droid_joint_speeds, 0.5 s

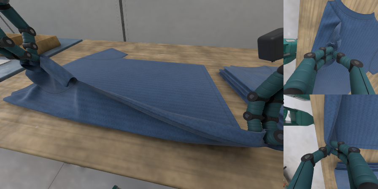R joints 78 52 -73 119 93 -89 70, 315 -130 82, -20 -5 -98, 96 21 -21, 0, tips 0 -7 145, 12 7 146, -12 7 146. L joints -23 125 14 129 -73 56 68, 291 367 134, 0 0 -100, 89 46 0, 0, tips 0 12 145, 12 -2 146, -12 -2 146. Torso joints 487. Base. Head 22 45. Camera 184 30 226, 66 27 -71, 37 -93 0

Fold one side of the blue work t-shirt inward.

[-0.03, 0.05, 0.00, 0.17, -0.02, 0.01, 0.11, 1.00, 0.000, 0.000, 0.000, 0.000, 0.000, 0.000, 0.000, 0.000, 0.000, 0.00, 0.00, 0.00, 0.00, 0.00, 0.00, 0.00, 1.00, 0.000, 0.000, 0.000, 0.000, 0.000, 0.000, 0.000, 0.000, 0.000, 0.000, 0.044, 0.011, -0.002, 0.00, 0.00]
